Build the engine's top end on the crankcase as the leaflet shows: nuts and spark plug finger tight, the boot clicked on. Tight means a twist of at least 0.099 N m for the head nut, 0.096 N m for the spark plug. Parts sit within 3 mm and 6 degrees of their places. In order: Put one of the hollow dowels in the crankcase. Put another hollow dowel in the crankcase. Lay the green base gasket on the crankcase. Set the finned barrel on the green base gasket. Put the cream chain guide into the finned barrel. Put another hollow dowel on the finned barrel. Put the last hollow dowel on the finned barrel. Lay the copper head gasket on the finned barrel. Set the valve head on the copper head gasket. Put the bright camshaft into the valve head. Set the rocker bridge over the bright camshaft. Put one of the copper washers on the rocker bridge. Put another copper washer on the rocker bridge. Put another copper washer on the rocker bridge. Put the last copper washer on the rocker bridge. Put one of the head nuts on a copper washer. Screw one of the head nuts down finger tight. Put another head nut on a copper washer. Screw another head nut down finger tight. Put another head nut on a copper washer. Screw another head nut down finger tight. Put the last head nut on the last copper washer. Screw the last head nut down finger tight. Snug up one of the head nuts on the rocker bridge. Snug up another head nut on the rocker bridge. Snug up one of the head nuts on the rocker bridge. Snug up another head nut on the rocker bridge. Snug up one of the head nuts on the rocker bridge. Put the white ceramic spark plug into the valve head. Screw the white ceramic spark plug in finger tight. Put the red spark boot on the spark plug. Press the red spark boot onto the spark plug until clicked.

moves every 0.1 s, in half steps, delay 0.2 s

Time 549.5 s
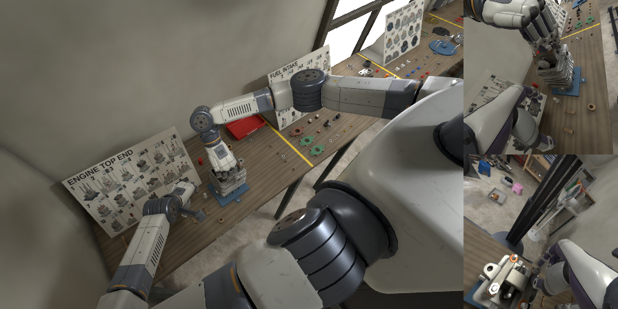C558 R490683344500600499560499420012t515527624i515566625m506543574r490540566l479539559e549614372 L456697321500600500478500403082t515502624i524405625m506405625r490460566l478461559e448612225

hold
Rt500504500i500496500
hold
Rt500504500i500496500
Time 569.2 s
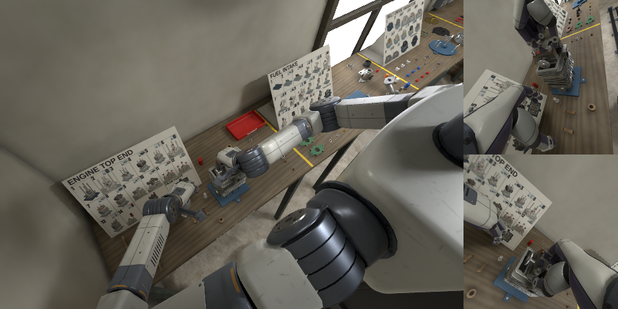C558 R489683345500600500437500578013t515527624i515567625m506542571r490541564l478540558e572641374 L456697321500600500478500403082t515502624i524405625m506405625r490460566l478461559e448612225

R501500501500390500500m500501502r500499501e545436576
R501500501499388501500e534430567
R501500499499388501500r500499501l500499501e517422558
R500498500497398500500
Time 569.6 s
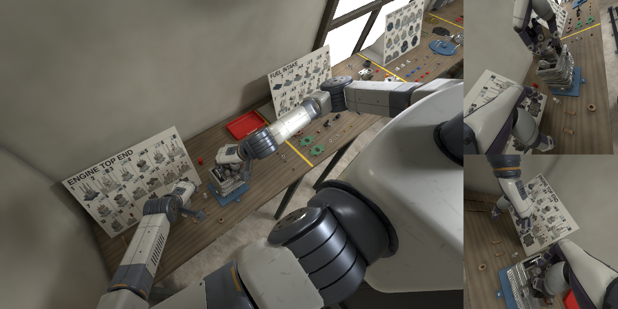C558 R490683345501600501405501530013t515527624i515567625m507542573r490541565l479540559e580632387 L456697321499600500478500403082t515502624i524405625m506405625r490460566l478461559e448612225

R499498501497408500500
R498498504497416500500
R498498504499420501500
R497498503499420501500
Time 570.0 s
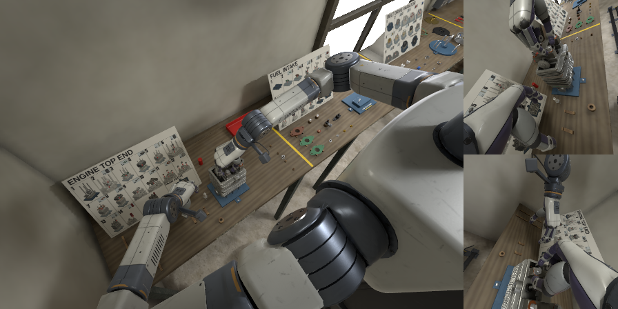C558 R490683345501600501409501458013t515527624i515567625m507543574r490540566l478539560e580617396 L456697321499600500478500403082t515502624i524405625m506405625r490460566l478461559e448612225

R497498500499416501500e474526475
R499498499499406499500e461544460
R501500499499396499500e440534449
R499500499500388500500e421510443
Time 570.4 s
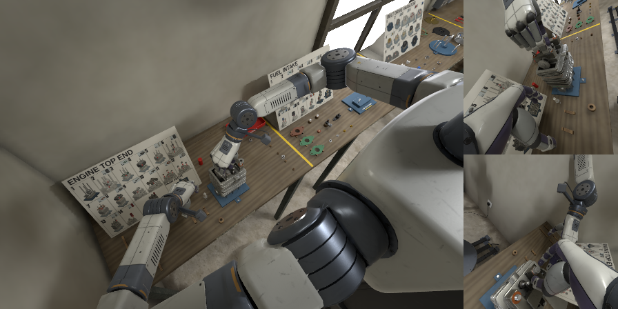C558 R490683345500600501444500417013t515527624i515567625m507543574r490540566l478539560e575614395 L456697321499600500478500403082t515502624i524405625m506405625r490460566l478461559e448612225

R499500499500388500500e408490436
R499502499500390500500e405482427
R499502501501396499500
R499502501501414499500
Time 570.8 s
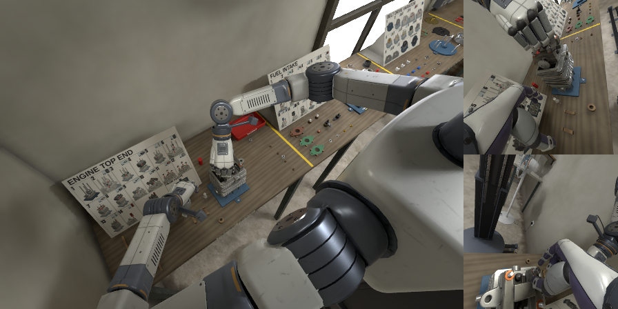C558 R490682345499600500503500400013t516527624i515567625m507543574r490540566l478539560e563618385 L456697321499600500478500403082t515502624i524405625m506405625r490460566l478461559e448612225

R499504501501440499500
R500504503503468500500
hold
R501500501
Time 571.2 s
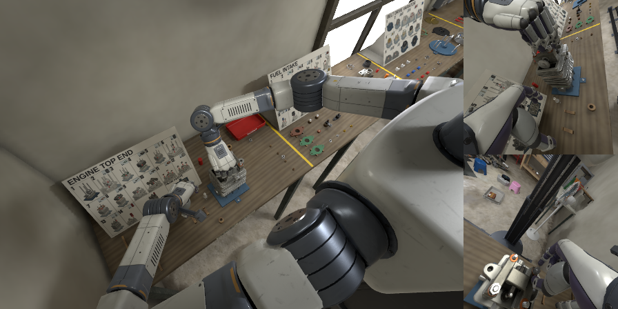C558 R489683345500600499559499419013t515527624i515567625m507543574r490540566l478539560e549615373 L456697321500600500478500403082t515502624i524405625m506405625r490460566l478461559e448612225

hold
Rt500502500i500498500
Rt500503500i500496500
hold
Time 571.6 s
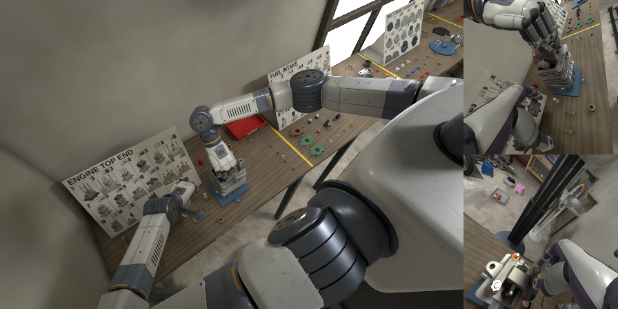C558 R490683345500600500560500420013t515527624i515567625m507543574r490540566l478539560e548614371 L456697321499600500478500403082t515502624i524405625m506405625r490460566l478461559e448612225

Rt499503500i500496500
Ri500496500
Rt500503500i501496500
Rt500503500i500496500
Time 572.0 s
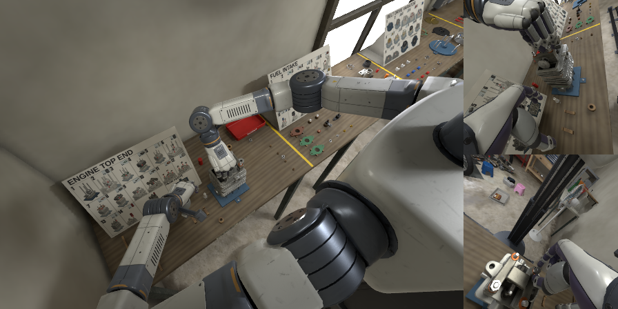C558 R489683345500600500560500420007t515531624i515562625m507543574r490540566l478539560e548614371 L456697321500600500478500403082t515502624i524405625m506405625r490460566l478461559e448612225

Ri500501500
Rt500503501i500501500
hold
Rt500504500
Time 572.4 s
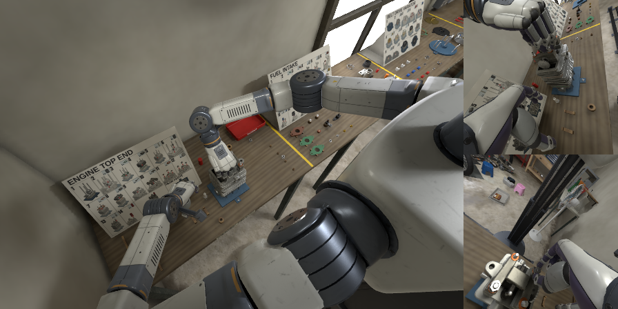C558 R489683345500600500560500420003t515534624i515561626m507543574r490540566l478539560e548614371 L456697321500600500478500403082t515502624i524405625m506405625r490460566l478461559e448612225

R501500501500516500500t500503499i500497499
R503500500500536500500t501508497i501491497m500500498r500500499l500500498
R503500500500564500500t501514495i502485495m500500497r500500497l501500497e550512552
R500500500500586500500t502517494i503483494m500500497e568514565
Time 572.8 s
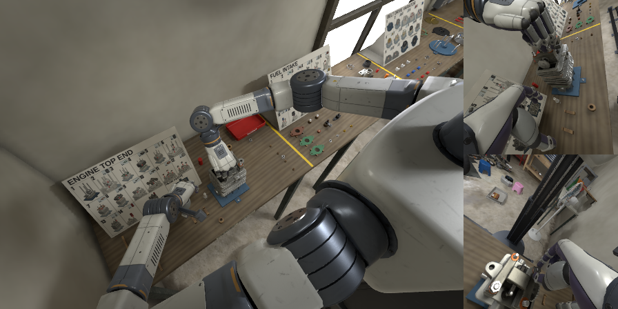C558 R489683345500600500559501419002t515536625i516561626m507543574r490540566l478539560e549614372 L456697321500600500478500403082t515502624i524405625m506405625r490460566l478461559e448612225

R500500500499602501500i503485495m500500497r500500497l501501497e583516573
R500500500499608501500m500500497r500500497e590516569
R500500500499608501500t503517494m500500497l501501498e588508563
R500500500499606501500m500500497r500500497l500500498e579498554
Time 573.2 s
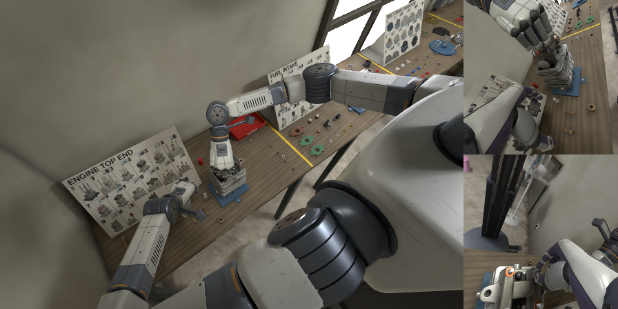C558 R490683345500600501503501400000t514536624i517559625m507544570r490540562l479539556e560617383 L456697321500600500478500403082t515502624i524405625m506405625r490460566l478461559e448612225

R500500500499602501500
R500498500499596501500t504516494m500500497r500501497l500500498e554494534
R501498499499590501500e551526512
R500498497499590501500t505516494m500500497r500501498l500501498e554572487
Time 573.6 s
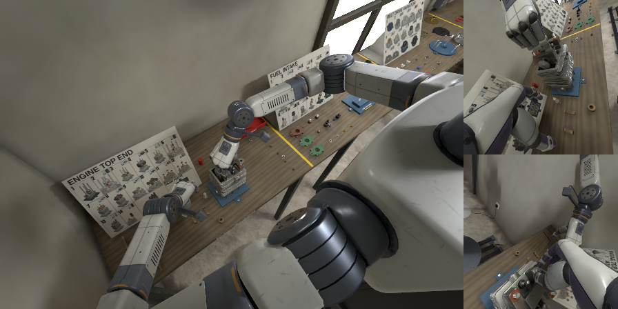C558 R490683345501600501445501416000t514537624i517559625m507544567r490540560l479540554e575617394 L456697321500600500478500403082t515502624i524405625m506405625r490460566l478461559e448612225

R500498497499588501500e547590469
R499498499500578500500e529576467
R499498499501560501500t505517494m500501499r500501499l500501499
R497498497501536501500
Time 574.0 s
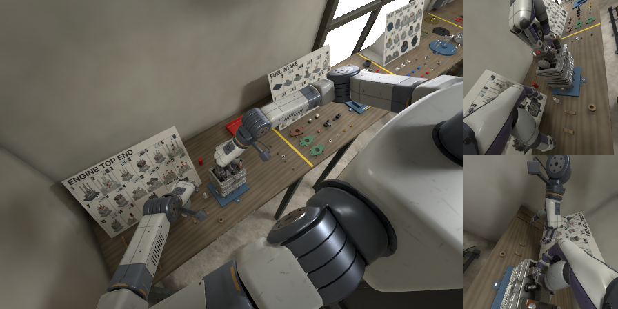C558 R490683345500600500408500461000t514537624i517559625m507544564r490541557l479541552e584627393 L456697321500600500478500403082t515502624i524405625m506405625r490460566l478461559e448612225

hold
Rr500502499
hold
hold
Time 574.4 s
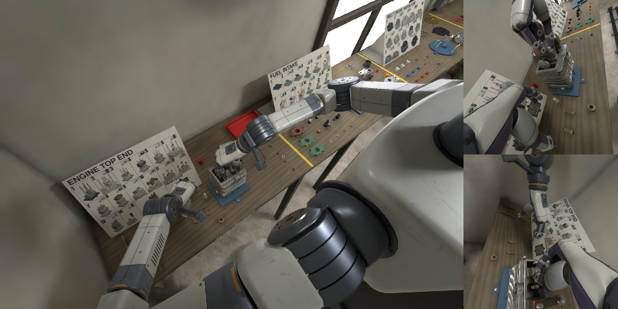C558 R490683345499600500401499488000t515536624i517559625m507545563r490542556l478542551e587634389 L456697321500600500478500403082t515502624i524405625m506405625r490460566l478461559e448612225

R497498497500520497500
R497500497500550497500
R497500497499576499500
R497498497500586500500
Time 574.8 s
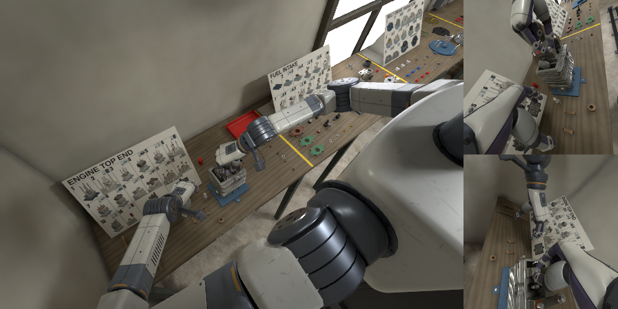C558 R490683345500600500400500495000t515536624i517558625m507545563r490543556l478542551e586634389 L456697321499600500478500403082t515502624i524405625m506405625r490460566l478461559e448612225

R496498498500570500500e473536451
R496498498501540499500
hold
R496498498
